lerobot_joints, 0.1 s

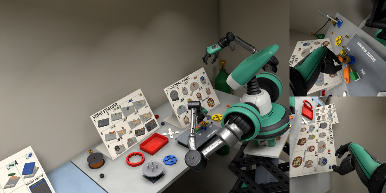R joints 121 81 -69 107 107 -78 -21, 486 -318 336, 31 -7 -95, 65 74 16, 32, tips 15 23 124, 24 70 125, 6 70 125, -10 40 66, -22 39 60. L joints 51 46 -36 135 80 -80 -39, 387 51 94, 33 -8 -94, 20 98 -1, 0, tips 15 -37 125, 16 -56 126, 7 -43 74, -10 -40 66, -21 -39 59. Torso joints 179. Base. Camera -353 1464 1169, 56 -68 -48, -81 -58 -12
{"right_j1.pos": 121.1, "right_j2.pos": 81.0, "right_j3.pos": -68.7, "right_j4.pos": 106.8, "right_j5.pos": 106.6, "right_j6.pos": -78.2, "right_j7.pos": -21.0, "right_grip.pos": 33, "right_thumb_x.pos": 14.9, "right_thumb_y.pos": 23.2, "right_thumb_z.pos": 123.9, "right_index_x.pos": 24.2, "right_index_y.pos": 69.9, "right_index_z.pos": 124.8, "right_middle_x.pos": 6.2, "right_middle_y.pos": 70.4, "right_middle_z.pos": 125.1, "right_ring_x.pos": -9.7, "right_ring_y.pos": 40.1, "right_ring_z.pos": 66.1, "right_little_x.pos": -21.6, "right_little_y.pos": 39.3, "right_little_z.pos": 59.7, "left_j1.pos": 51.5, "left_j2.pos": 46.1, "left_j3.pos": -35.5, "left_j4.pos": 135.2, "left_j5.pos": 80.1, "left_j6.pos": -79.8, "left_j7.pos": -38.9, "left_grip.pos": 0, "left_thumb_x.pos": 15.3, "left_thumb_y.pos": -36.8, "left_thumb_z.pos": 124.7, "left_index_x.pos": 16.3, "left_index_y.pos": -55.5, "left_index_z.pos": 126.0, "left_middle_x.pos": 6.6, "left_middle_y.pos": -43.2, "left_middle_z.pos": 74.1, "left_ring_x.pos": -9.6, "left_ring_y.pos": -40.5, "left_ring_z.pos": 66.2, "left_little_x.pos": -21.4, "left_little_y.pos": -39.2, "left_little_z.pos": 59.5, "t1.pos": 178.6, "forward.pos": 0.0, "left.pos": 0.0, "turn_left.pos": 0.0}

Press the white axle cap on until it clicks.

{"right_j1.pos": 121.1, "right_j2.pos": 81.0, "right_j3.pos": -68.7, "right_j4.pos": 106.8, "right_j5.pos": 106.6, "right_j6.pos": -78.2, "right_j7.pos": -21.0, "right_grip.pos": 34, "right_thumb_x.pos": 14.8, "right_thumb_y.pos": 22.4, "right_thumb_z.pos": 123.8, "right_index_x.pos": 24.2, "right_index_y.pos": 69.9, "right_index_z.pos": 124.8, "right_middle_x.pos": 6.1, "right_middle_y.pos": 70.3, "right_middle_z.pos": 125.1, "right_ring_x.pos": -9.8, "right_ring_y.pos": 40.4, "right_ring_z.pos": 65.5, "right_little_x.pos": -21.6, "right_little_y.pos": 38.7, "right_little_z.pos": 59.9, "left_j1.pos": 51.0, "left_j2.pos": 46.3, "left_j3.pos": -35.7, "left_j4.pos": 135.2, "left_j5.pos": 79.8, "left_j6.pos": -79.4, "left_j7.pos": -39.2, "left_grip.pos": 0, "left_thumb_x.pos": 15.3, "left_thumb_y.pos": -41.8, "left_thumb_z.pos": 124.7, "left_index_x.pos": 17.0, "left_index_y.pos": -51.2, "left_index_z.pos": 125.9, "left_middle_x.pos": 6.6, "left_middle_y.pos": -43.2, "left_middle_z.pos": 74.2, "left_ring_x.pos": -9.7, "left_ring_y.pos": -40.7, "left_ring_z.pos": 65.7, "left_little_x.pos": -21.4, "left_little_y.pos": -39.3, "left_little_z.pos": 59.4, "t1.pos": 178.6, "forward.pos": 0.0, "left.pos": -0.1, "turn_left.pos": 0.0}
